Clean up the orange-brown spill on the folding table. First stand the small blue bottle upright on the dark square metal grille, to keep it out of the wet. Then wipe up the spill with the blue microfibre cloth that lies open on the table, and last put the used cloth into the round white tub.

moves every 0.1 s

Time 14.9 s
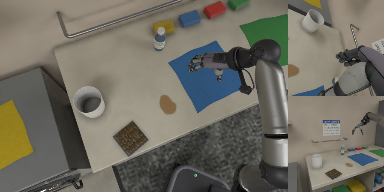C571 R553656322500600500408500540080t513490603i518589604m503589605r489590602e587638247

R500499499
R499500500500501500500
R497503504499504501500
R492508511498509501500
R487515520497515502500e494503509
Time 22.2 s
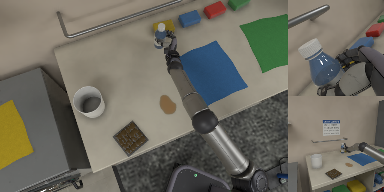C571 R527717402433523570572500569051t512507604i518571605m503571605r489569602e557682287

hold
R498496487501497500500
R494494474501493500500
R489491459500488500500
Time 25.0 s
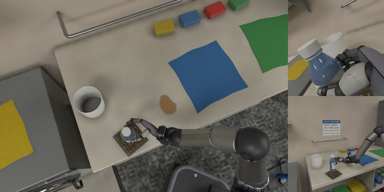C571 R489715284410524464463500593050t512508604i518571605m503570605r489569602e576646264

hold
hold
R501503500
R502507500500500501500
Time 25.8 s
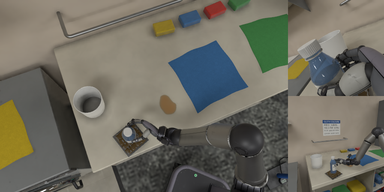C571 R490719284409522464463500593050t512508604i518571605m503570605r489569602e574649268

R502505500500500501500
hold
hold
hold
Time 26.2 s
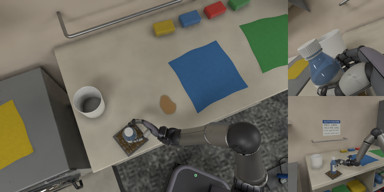C571 R490721284409521464463499593050t513508604i518571605m503570605r489569602e573650269

Rt501513499i499492500m500496500r500498500
R501500499t499500500i499500500m500499500r499500500
R502499499t500499500i500501500m500501500r500502500
R503499500t500498500i500503500m500503500r500503500
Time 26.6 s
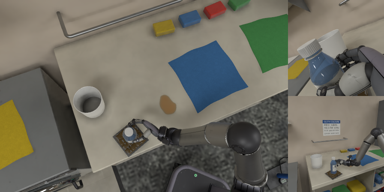C571 R490721284409521464463499593053t513506604i518572605m503571605r489570602e573650269

R504499501t500497500i500504500m500504500r500504500
R507498502t500492500i500507500m500508500r500508500
R514497504t500486499i500511500m500515500r500515500
R523496508t500486499i500510500m500514500r501512500
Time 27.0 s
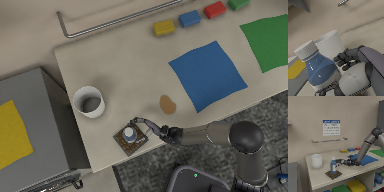C571 R493720285409521464463500593070t513498604i518581605m503581605r489580602e576649270

R534495514501500499500i500508499e527493505
R541495520502500497500t500497499i500504499r500505500e533491503
R545498527504500492500r500504500e529487492
R545501533506499487500e514485478
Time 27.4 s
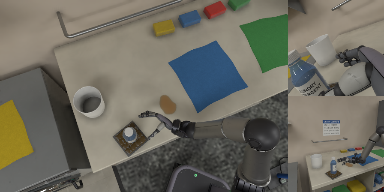C571 R507719292410525465463499593080t513490603i518589604m503590605r489589602e586646270

R544502537508499483500e496485468
R543503539509500481500e481490466
R542503539509500480500e470496470
R542504540509500480500e462504477
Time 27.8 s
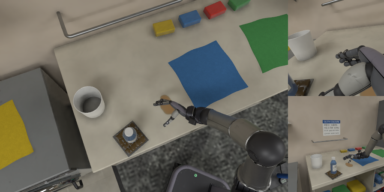C571 R523721306418548467462498592080t513490603i518589604m503590605r490590602e582642259

R542503540510500480500e457511485
R541504539510500480500e462515495
R541503538509500480500e475513505
R541504539509499480500
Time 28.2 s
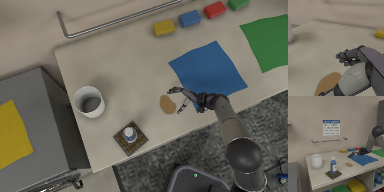C571 R539723321433570474461497592080t513489603i518589604m503590605r490590602e569646257

R542504539509499480500
R542505539510500480500
R541504539510500480500
R541505538510500480500
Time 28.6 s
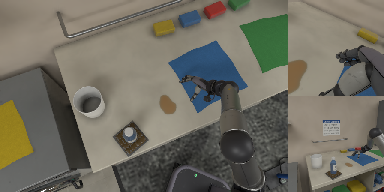C571 R553726334451585481460497592080t513489603i518589604m503590605r490590602e567650264

R541505539510500480500
R541505539510500480500
R541505539510500480500
R541506538509500480500
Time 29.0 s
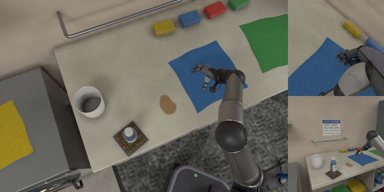C571 R571728350477597493459497591080t513489603i518589604m503590605r490590602e566655272

R539509535509500481500
R534513531508500484500
R522517521506500489500
R512519510
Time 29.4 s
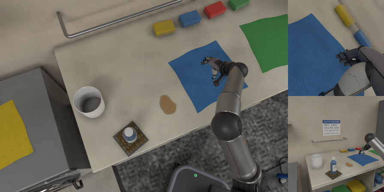C571 R585733362497600501458497591080t513489603i518589604m503590605r490590602e567662280

R504514502
hold
R499501499
hold
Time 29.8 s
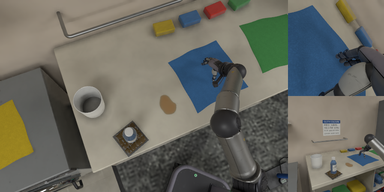C571 R586737363498600503458497591080t513489603i518589604m503590605r490590602e567663282

hold
R500499499
hold
hold
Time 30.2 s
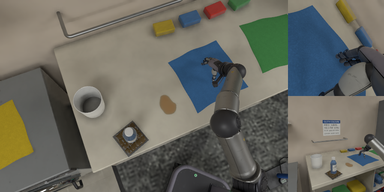C571 R586737363498600503458497591080t513489603i518589604m503590605r490590602e567663282

hold
hold
hold
hold
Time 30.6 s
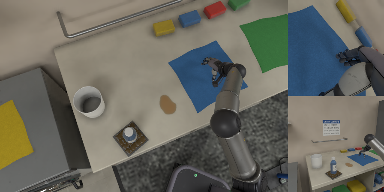C571 R586737363498600503458497591080t513489603i518589604m503590605r490590602e567663282

hold
R500504499
R500508499
R500511499
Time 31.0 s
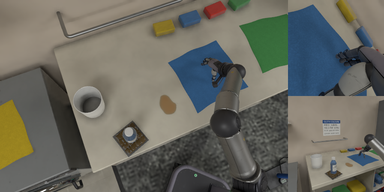C571 R586738363498600503458497591080t513489603i518589604m503590605r490590602e567664282

R500510499
R500508498
R500505499
R500502499
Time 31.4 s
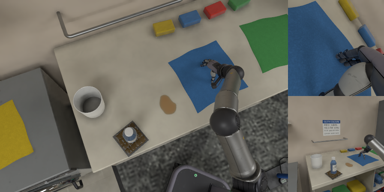C571 R586741363498600503458497591080t512489603i518589604m503590605r490590602e567665283

hold
hold
hold
R500502499t500514502i500492501m500492500r500491500
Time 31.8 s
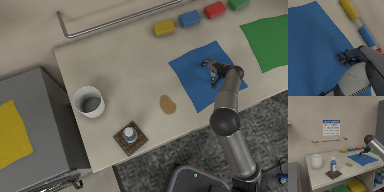C571 R586741363499600502458497591080t512489603i518589604m503590605r490590602e567665284

R499502498t500518502i500488501m500488500r500488500
Ri500487500m500488500r500488500
Rt501515501i500489500m500488500r500488500
Rt501514500i500489500m500488500r500488500
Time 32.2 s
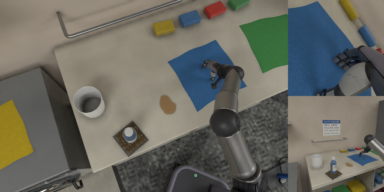C571 R586741362499600502458498591061t511501604i518573605m503576605r490575602e567665283

Rt501514500i500488500m500488500r500488500
Rt501513500i500488500m500488500r500488500
Rt501512500i500488500m500488500r500488500
Rt501512500i500488500m500488500r500488500
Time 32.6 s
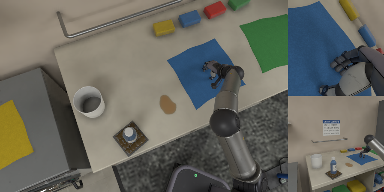C571 R586741362499600502458498591035t511512604i518559606m503560605r490560602e567665283

Rt501511500i500494500m500495500r500495500
Rt501511500i500495500m500494500r500495500
Rt501511500
Rt502514496i499489496m500494498r500492500
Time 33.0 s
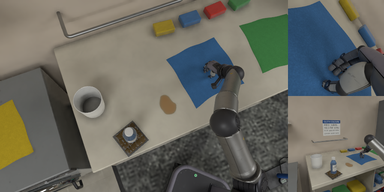C571 R586741362499600502458497591017t511522605i518552606m503552606r490552602e567665283

Rt504529488i499478491m501489495r500491500
Rt505532483i499476489m501487495r500492500
Rt504522488i500484492m501492497
Rt504515493i500487494m500496499r500496500
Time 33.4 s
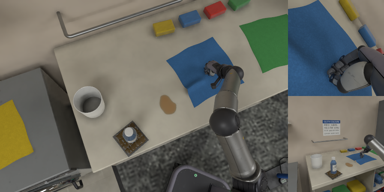C571 R585742363498600503458497591000t511538599i517541603m504543602r490543603e567665283

Rt502490505i501512503m499508503r500507500
Ri501514503
R499500499t501489504i501517503m500509502r500512500
R499497500t501483502i500524501m500517501r500511500
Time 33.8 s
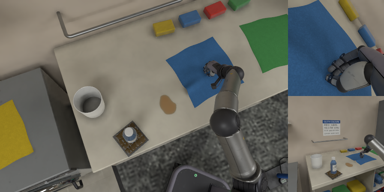C571 R585741362498600503458497591005t512532603i518550605m503549605r489550603e567665283

R499494500t500471501i500532498m500526500r500519500
R497491499500500499500t501461498i499538494m500524500r500523500
R495490498501500498500t501466497i500524498m500523500r500522501
R492492497501500497500t500481498i500508501m500518500r500519499
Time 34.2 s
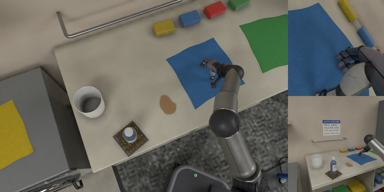C571 R585739363499600503458497591078t513494604i518591602m503578605r489575603e566664282

R490495497501500496500t500495500r500512499
R491499497t499501500i500497501r500509499
R493500497500500497500
hold
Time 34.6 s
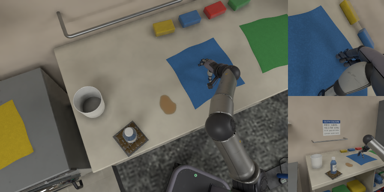C571 R582738362503600503458498591080t513488603i518589604m503590605r489589602e563664280

hold
hold
R502501506
R504503513
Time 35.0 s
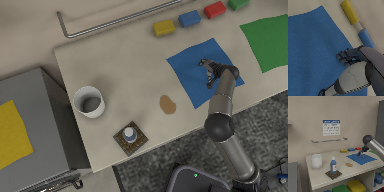C571 R581738362504600503458499591080t513489603i518589604m503590605r489590602e562665280

R506507515
R505508513
R503508507
R501506502
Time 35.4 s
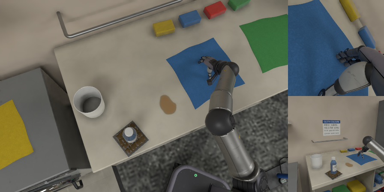C571 R583741367504600503458499591080t513489603i518589604m503590605r489590602e565668284

R500504499
hold
hold
R499503499t500506502i500493502m500495501r500496500
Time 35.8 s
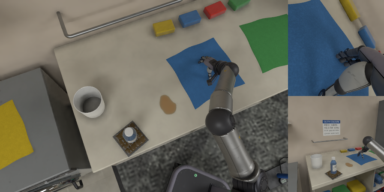C571 R583741367504600504458498591080t512489602i518589604m503590605r489590602e565668285

Rt500514502i500483502m500487501r500488500
Ri500485501
R499504499i500488500m500488500r500489500
Ri500496500m500489500r500490500
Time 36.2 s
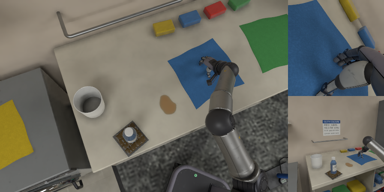C571 R583741367504600504458498591067t511497604i517575605m503578606r489577602e565668284

Ri500495500m500495500r500496500
Rt502509500m500495500r500496500
Rt502506500i500499500m500499500r500496500
Rt502517500i500490499m500494499r500493500
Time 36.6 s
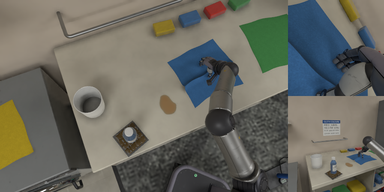C571 R583741367504600504458499591058t511501604i517572605m503572605r489570602e565668284

Rt503534496i500480497m501489498
Rt505546489i500473495m501484497r500495500
R499505500t505536489i500479495m500485497r500492500
Rt500478503i500517503m500509502r500505500
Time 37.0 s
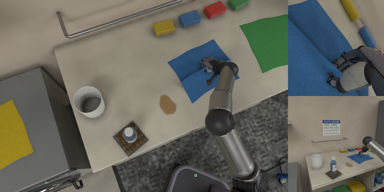C571 R583742367504600503458499591006t514535600i518550602m504557603r489563602e565669285

Rt499466504i500524503m500514502
Rt499463503i500527502m500513502
Rt500474499i500519499
Rt501484498i500506499
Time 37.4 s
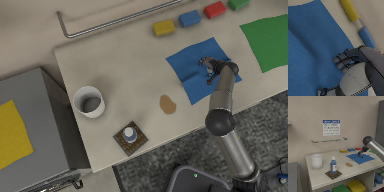C571 R583741367504600504458499591054t512506604i518574605m504570605r489570602e565668284

Rt501492499i500495500
Rt501497500i500492501
Rt501500501i500492501
Rt501503501i500493501
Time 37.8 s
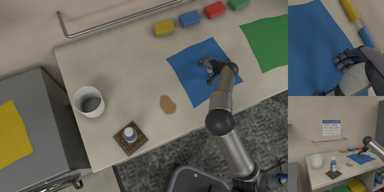C571 R583741367504600504458498591061t512498603i518574605m504568605r489570602e565668284

Rt501505501i500493501
Rt501507500i500494500
Rt501508500i500494500
Rt501508500i500494500
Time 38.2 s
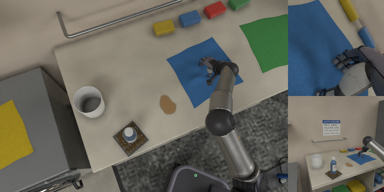C571 R583741367504600504458498591055t513503604i517570605m504570605r489570602e565668284

Rt501508500
Rt501507500
Rt501507500
hold
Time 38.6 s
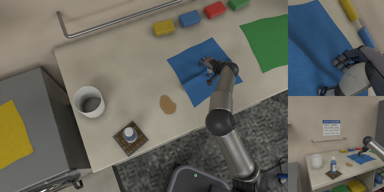C571 R583741367504600504458498591049t513508604i517568606m504570605r489570602e565668284

Rt500505501i501498500
hold
hold
Ri500499499
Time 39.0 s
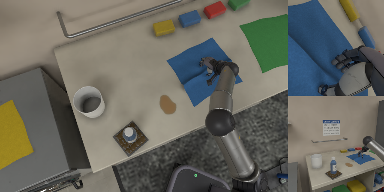C571 R583741367504600503458499591046t513510604i518568606m504570605r489570602e565668284

Rt500505500i500495499m500497500r500497500
Rt500511500i499489500m500489500r500489500
R500504500t500512500i500488500m500488500r500488500
Rt500511500i500489500m500488500r500487500
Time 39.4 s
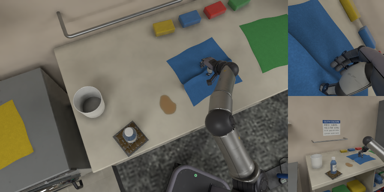C571 R583741367504600503458499591036t512514605i518561605m504563605r489563603e564668284

Rt501511500i500494500m500489500r500491500
Rt501510500i500495500m500495500
Rt501504500i500496500m500495500r500496499
Rt500504500
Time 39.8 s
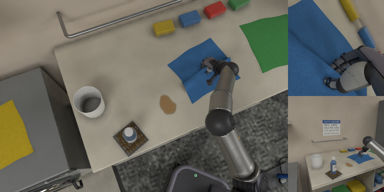C571 R583741367504600503458499591012t512527605i518552605m504552606r489552602e565668284

Rt501511496i499493498m500495498r500494500
Rt503526489i499486494m500491496r500494500
Rt505530484i499483492m500490495r500494500
Rt504522489i499487494m500493497
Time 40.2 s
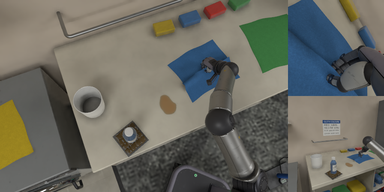C571 R583741367504600503458499591000t511534602i517546604m503547604r489546602e565668284

Rt504518492i500490496m501495498
Rt504515494i501491497
Rt504511496i501493498m501496499
Rt503509497i500494498m500496499r500499500
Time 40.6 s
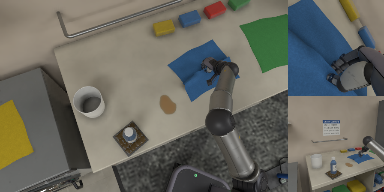C571 R583741367504600504458498591000t512534602i517546604m504547604r489544602e565668284

Rt502506498i500496499m500497499r500498500
Rt502503500i500498500m500498500
Rt502505499i500497500
R500503499t503517492i499490496m500494498
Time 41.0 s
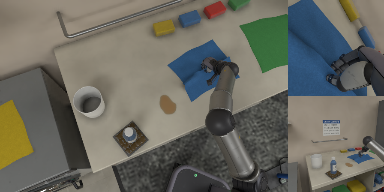C571 R583741367504600504458498591000t512533603i518546604m504547605r489543602e565668284

R501503499t506530482i499482491m500489495
R500503499t507534478i499479489m500488494r500499500
R500501499
R499493499t507534478m502488494r500498500
